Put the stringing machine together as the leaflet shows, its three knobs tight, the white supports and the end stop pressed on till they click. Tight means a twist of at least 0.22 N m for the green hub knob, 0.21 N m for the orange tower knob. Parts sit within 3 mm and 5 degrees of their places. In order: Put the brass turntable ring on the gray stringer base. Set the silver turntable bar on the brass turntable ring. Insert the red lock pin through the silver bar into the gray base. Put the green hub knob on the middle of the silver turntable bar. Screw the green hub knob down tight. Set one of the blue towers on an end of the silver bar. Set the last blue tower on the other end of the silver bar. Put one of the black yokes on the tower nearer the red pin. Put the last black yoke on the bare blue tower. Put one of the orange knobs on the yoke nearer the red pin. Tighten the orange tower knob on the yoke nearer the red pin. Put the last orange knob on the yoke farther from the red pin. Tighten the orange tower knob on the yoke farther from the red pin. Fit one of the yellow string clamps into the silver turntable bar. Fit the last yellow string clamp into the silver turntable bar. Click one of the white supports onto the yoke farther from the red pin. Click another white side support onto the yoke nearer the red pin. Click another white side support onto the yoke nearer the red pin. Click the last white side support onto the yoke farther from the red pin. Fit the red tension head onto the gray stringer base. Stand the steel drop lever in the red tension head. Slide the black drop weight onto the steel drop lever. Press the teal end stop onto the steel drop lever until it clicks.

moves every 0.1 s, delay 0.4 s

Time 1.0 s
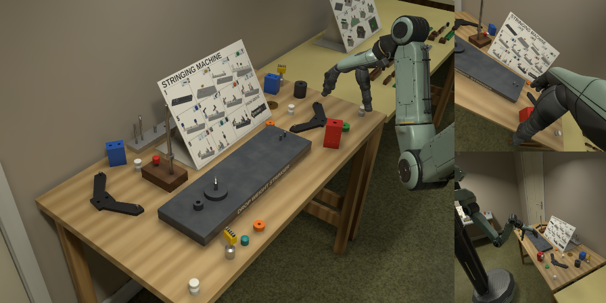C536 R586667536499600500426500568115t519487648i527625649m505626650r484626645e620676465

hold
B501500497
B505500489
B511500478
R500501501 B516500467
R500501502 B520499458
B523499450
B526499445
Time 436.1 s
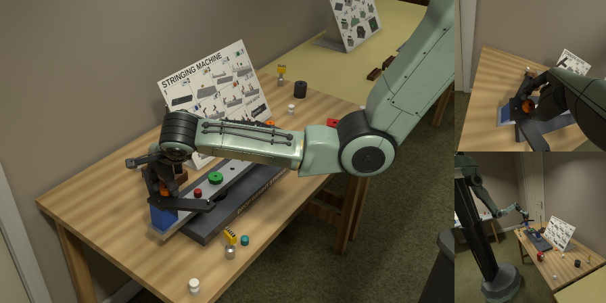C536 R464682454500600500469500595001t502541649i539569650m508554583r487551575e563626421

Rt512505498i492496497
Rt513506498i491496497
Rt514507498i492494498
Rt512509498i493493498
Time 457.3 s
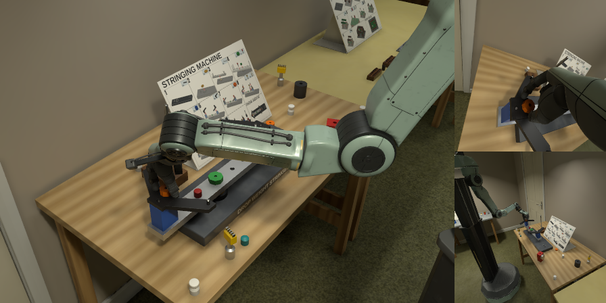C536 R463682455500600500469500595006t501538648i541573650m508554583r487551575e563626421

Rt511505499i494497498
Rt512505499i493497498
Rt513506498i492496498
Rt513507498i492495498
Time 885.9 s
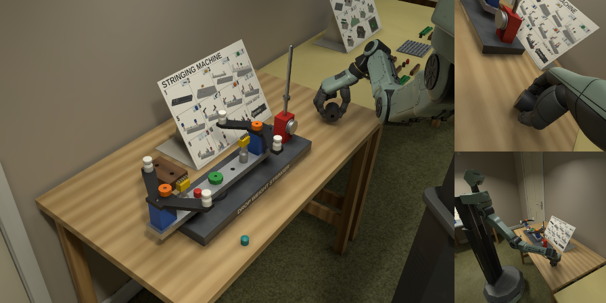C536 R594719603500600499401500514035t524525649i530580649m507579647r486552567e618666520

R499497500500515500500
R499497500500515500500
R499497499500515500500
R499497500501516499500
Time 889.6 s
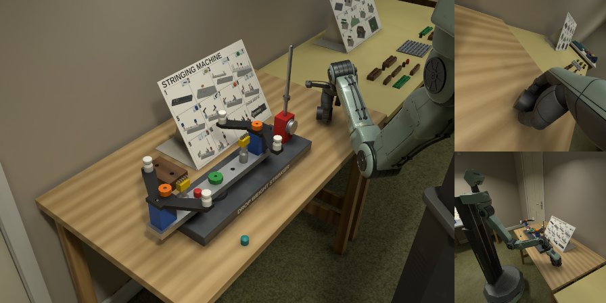C536 R591723604499600500520500598035t524525649i531579649m509578647r486552567e603689492

R501499499
hold
R500498500
hold
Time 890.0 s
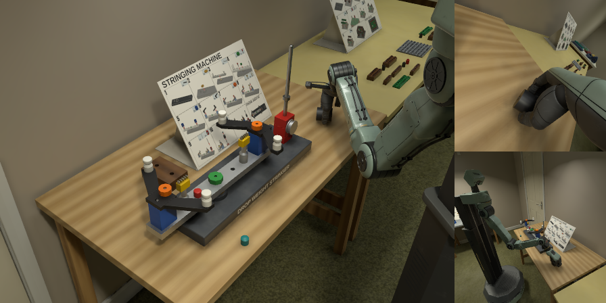C536 R591723604499600500520500598035t524525649i531579649m509578647r486552567e603689492

hold
R500497499
hold
hold
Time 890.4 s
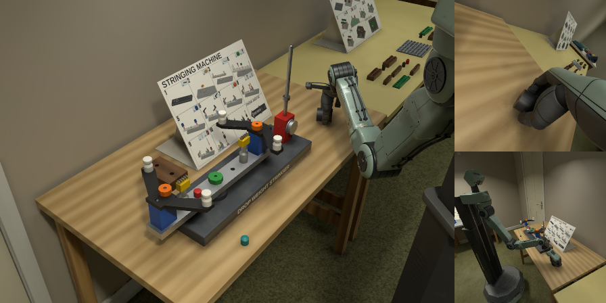C536 R591724604499600500520500598035t524525649i531579649m509578647r486552567e603689492

hold
R500497499
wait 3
R500500499t500519496i499490497m499490495
Rt500499500i500499500m500499500
Ri500501500m500501500
hold
Rt500501500i500501500
R500499500i500501500m500500499
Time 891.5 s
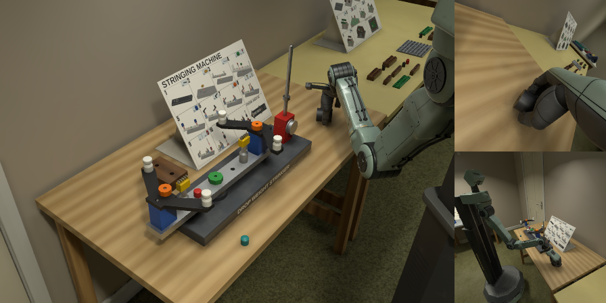C536 R591724604499600500520500598035t524524649i531579649m508579647r486552567e603689491

Rt500497500i500505500m500504500r500500501
Rt498495499i500511500m500512501r500498505
Rt496492499i500513500m500515502r501497508
Rt496492499i500512500m500514502r501497508
Ri500508500r500499506
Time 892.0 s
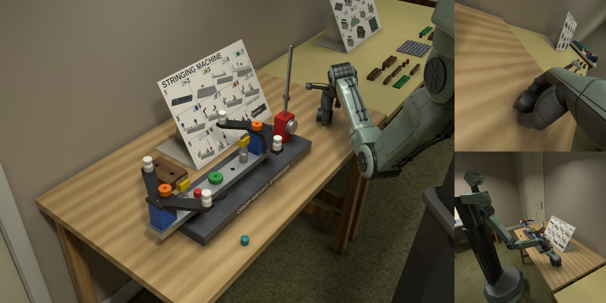C536 R591724604499600500520500598042t524521649i531582650m509581647r486552567e603689491

Rt499498500r500500504
Ri500502500
hold
Rm500501500r500500501
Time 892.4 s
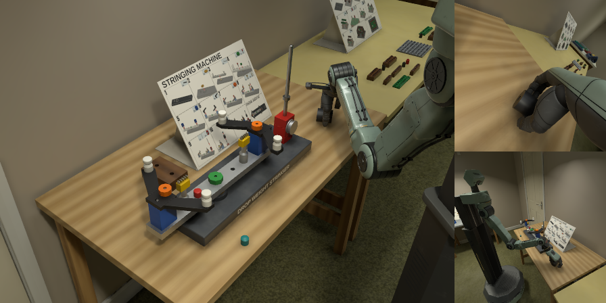C536 R591724604499600500520500598064t521513649i531596650m509597649r487549575e603689491

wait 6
R500499499501501500500
R499497499
R498497499500502500500
R497497499500503500500
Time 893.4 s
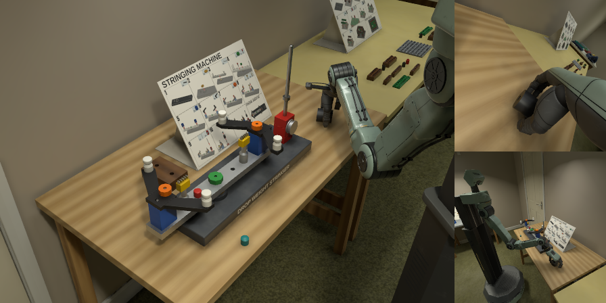C536 R591724604499600500520500598070t520511649i531600650m509601649r487548580e603689491

R498497499
R499497499500502500500
R500497500
hold
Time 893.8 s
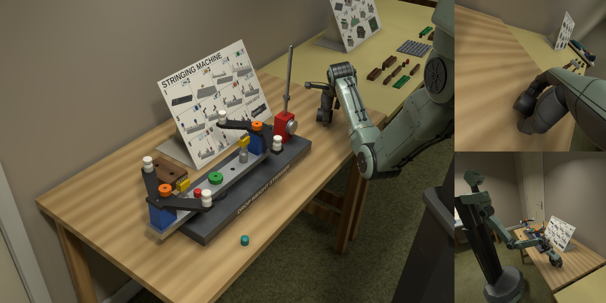C536 R590723604499600501523499597070t520511649i531600650m509601649r487548580e602689491

hold
hold
hold
hold
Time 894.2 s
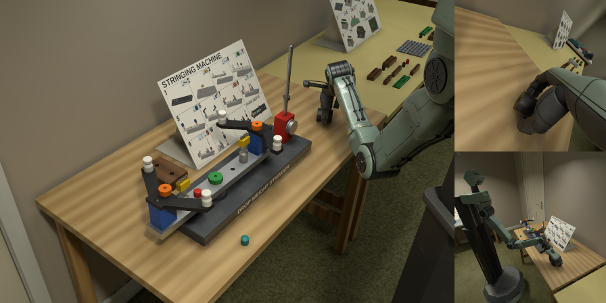C536 R590722603499600501525499597070t520511649i531600650m509601649r487548580e602689491

Rt500498501i499504501m499502501r500500501
Rt500490501i498509501m499508501r500498515
Rt500482500i497517501m498516501r498515547
Rt500481498i497516499m498520499r497552561
Rt500487498i498510498m498516499r497570545
Ri499506498r500553515
Rr500526500
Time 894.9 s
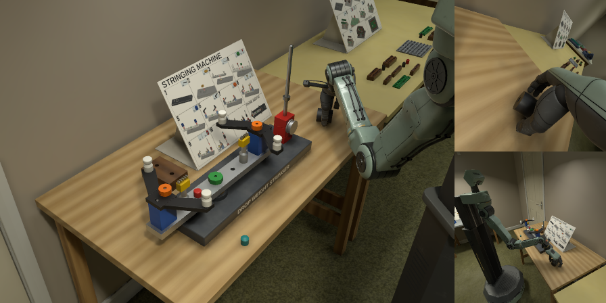C536 R590722603499600501525499597091t520500650i529612652m507610651r486547603e602689491

Rr500513498
hold
Rr500504499
hold
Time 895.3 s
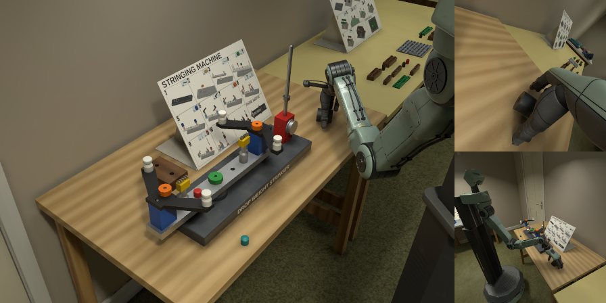C536 R590722603499600501525499597115t519487648i527621650m506625650r484616647e602689491

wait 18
Rt500506501i500498500m500498500r500498500
R500501499t500510501i500494500m500494500r500494500
Rt500511501i500492500m500491500r500491500
Rt500511500i501492499m500490500r500490500
Rt500510500i501492499m500490500r500490500
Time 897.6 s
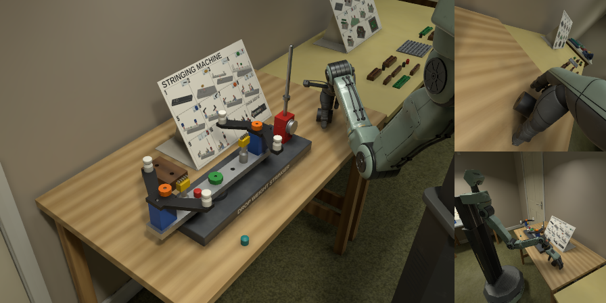C536 R590722603499600501525499597115t520488648i527624650m505625650r484626645e602689491

Rt500510500i500491500m500490500r500490500
Rt500510500i500490500m500490500r500490500
Rt500511500i500489500m500489500r500490500
Rt500510500i500489500m500489500r500489500
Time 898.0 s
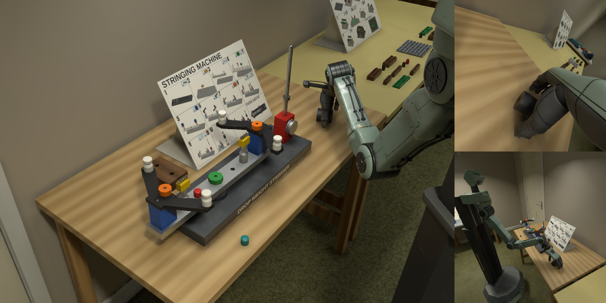C536 R590722603499600501525499597095t520501649i527613650m506616650r484616645e602689491

Rt500509500i500490500m500489500r500489500
Rt500508500i500490500m500490500r500489500
Rt500508500i500490500m500490500r500490500
Rt500497500i500489500m500490500r500490500
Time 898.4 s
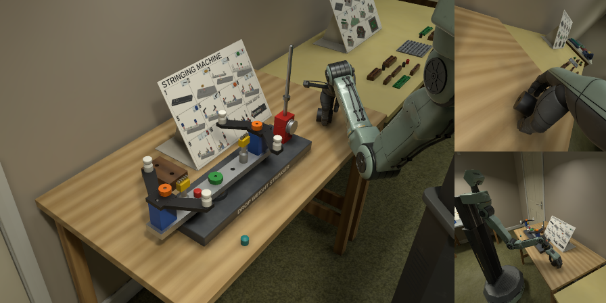C536 R590722603499600501525499597069t520514649i527600650m506603650r484603645e602689491

Ri500499500m499489500r500490500
Rt500509498i500496499m500499499r500496500
Rt502527495i500491498m500500499
Rt503538490i499483495m500496497
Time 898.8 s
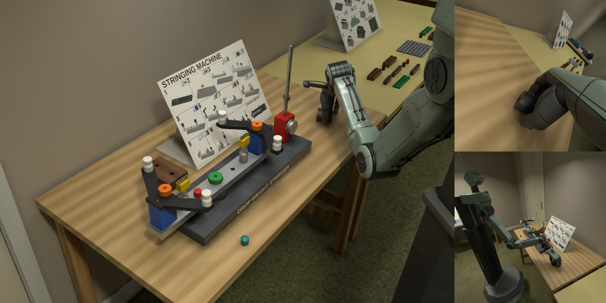C536 R590722603499600501525499597046t520523649i527587650m506589650r484589645e602689491

Rt503537489i499480494m500491497
Rt503536489i499476493m500487496r500499500
R500499500t503535490r500498500
hold
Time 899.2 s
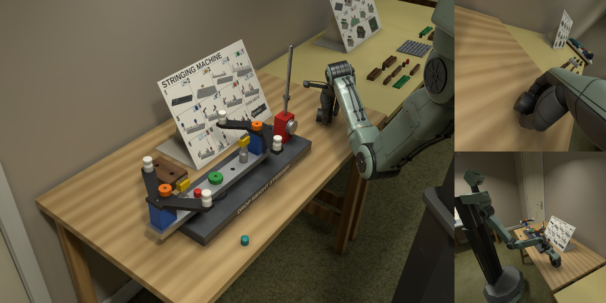C536 R590722603499600501525500597043t520523648i527585650m505586650r484581645e602689491

hold
R501500500
hold
hold
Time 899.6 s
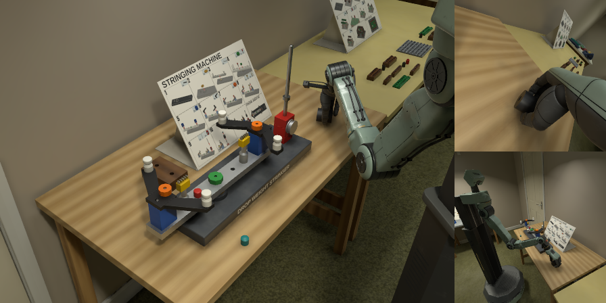C536 R590722603499600501525499597041t519526648i527586650m505586650r484579645e602689491

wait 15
Rm501488496r500492501
hold
Rr500492500
Rt502535489r500496499
hold
hold
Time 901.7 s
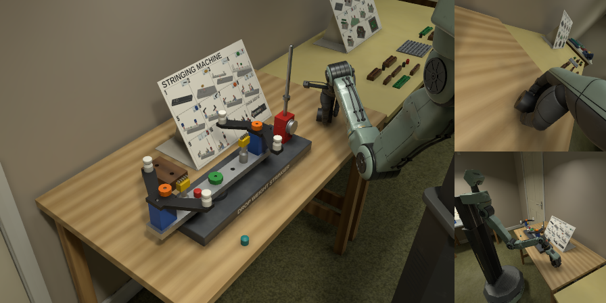C536 R590722603499600501525499597041t519526648i527586650m505586650r484573646e602689491

hold
hold
hold
Rr500504500
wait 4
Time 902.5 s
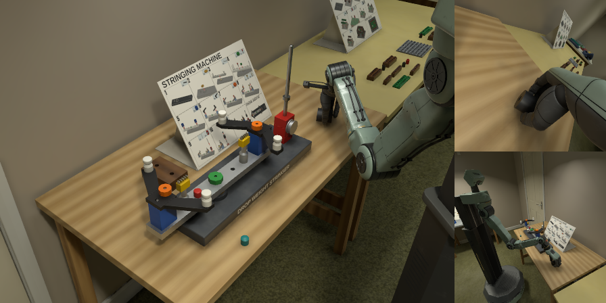C536 R590722603499600501525499597041t519526648i527586650m505586650r484570645e602689491

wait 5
R501499500
R501497500
R500496499
R499494500
R499493500
R500492500
R500493500500500501500
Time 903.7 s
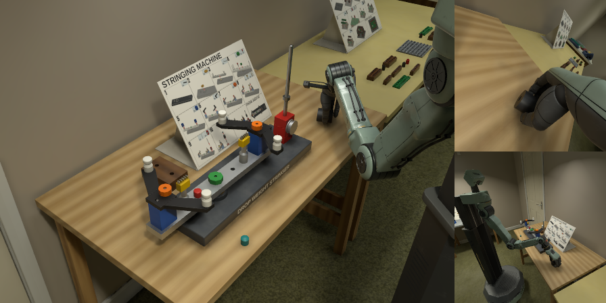C536 R590722603499600501525500597041t519526648i527586650m505586650r484573645e602689491

R500494500501500503500
R501492500502500505500
R502493499502500505500
R501495499501500505500
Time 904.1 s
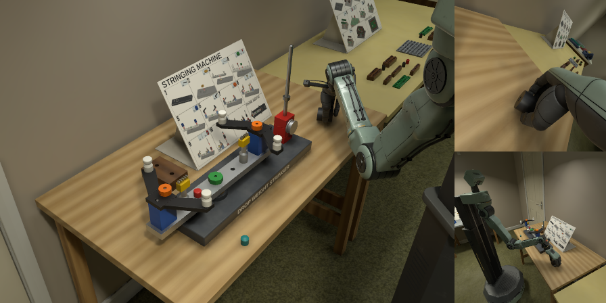C536 R590721603499600501525500597041t519526648i527586650m505586650r484573645e602689491

R501497498501500505500
R501496499501500505500
R501496499501500506500
R501496500502500506500
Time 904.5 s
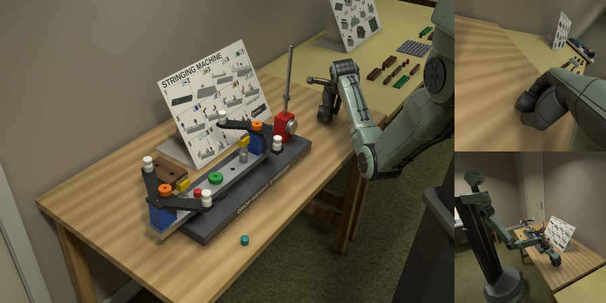C536 R590719603493600503525499597041t519526648i527586650m505586650r484573645e603690490

R502496500502501505500
R502496499501501505500
R501497499501500505500
R501497499502500505500
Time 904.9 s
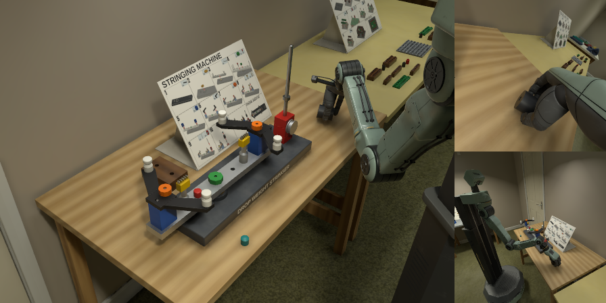C536 R590719603485599504525500597041t518526648i527586650m505586650r484573645e605690489

R501496499502500505500
R502496499501500505500
R501496500501500505500
R501497500502500505500
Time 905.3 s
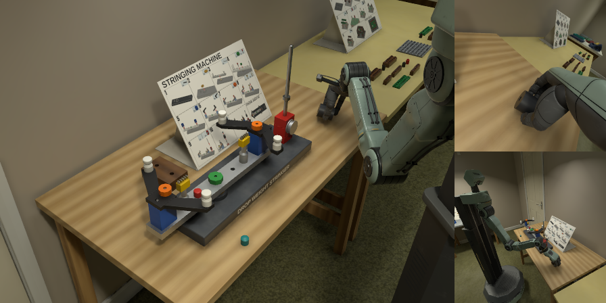C536 R590719603477597506525500597041t518526648i527586650m505587650r484573645e607691487

R501497499502500505500
R501496499502500506500
R501496499501500506500
R502497499501500505500
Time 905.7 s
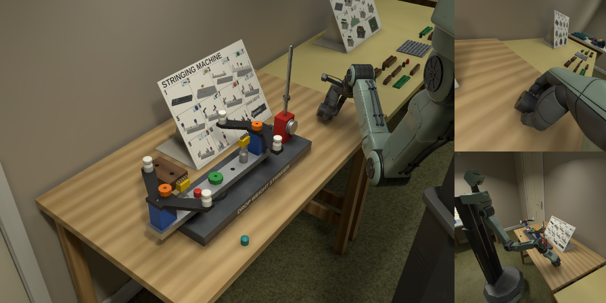C536 R590718603470595508525500597041t518526648i527586650m505587650r484573645e608692487

R502498499501500505500
R501498499502500505500
R501497499502500505500
R501496499501500505500
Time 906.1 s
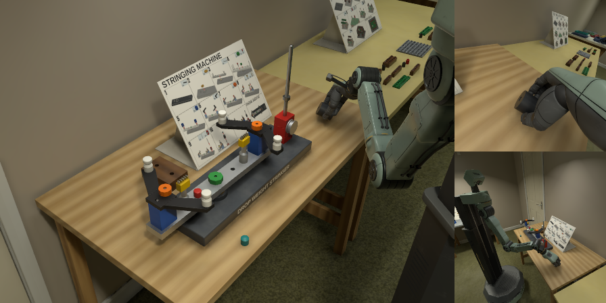C536 R590718603462592510525500597041t518526648i527586650m505587650r484573645e610693485

R501497499501500505500
R501498499502500505500
R501497499502500505500
R501497499501500505500
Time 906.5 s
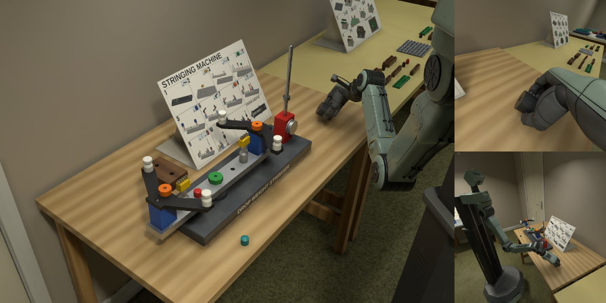C536 R590718603456589512525500597041t517526648i527586650m505587650r484573645e611693483

R501498499501500504500
R502498499501500503500
R501497499501500502500
hold
